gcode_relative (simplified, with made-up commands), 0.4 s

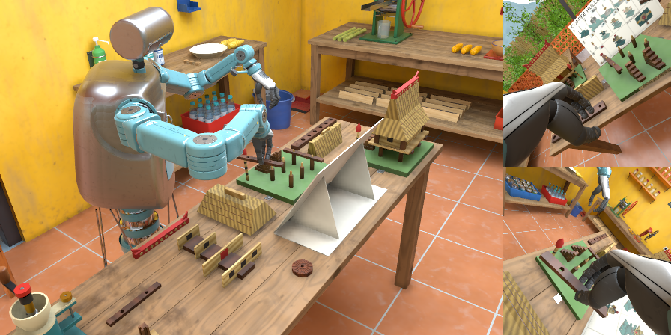R 459 -144 928, -1 -1 -100, 51 86 -1, 13, tips 16 32 125, 24 60 125, 6 59 125. L 548 294 936, 0 1 -100, -79 61 0, 27, tips 16 -26 124, 24 -68 126, 6 -68 125. Base. Camera 271 -1427 1641, 10 86 -50, 99 -14 -5

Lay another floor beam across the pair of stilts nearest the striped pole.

T1 G91 G1 X65.5 Y46.8 Z-23.6 A0.1 B-0.2 C-12.2 S0.0
